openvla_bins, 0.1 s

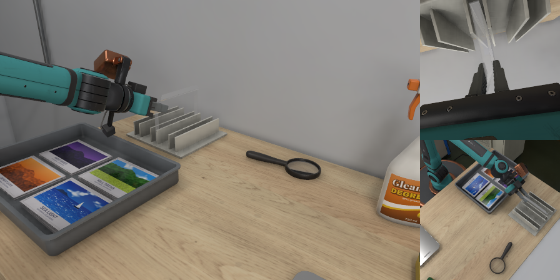R -132 -87 878, 57 7 82, -78 -28 57, 13. Camera 400, 2 -91 -42

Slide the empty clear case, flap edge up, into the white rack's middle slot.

128 128 128 128 128 128 116
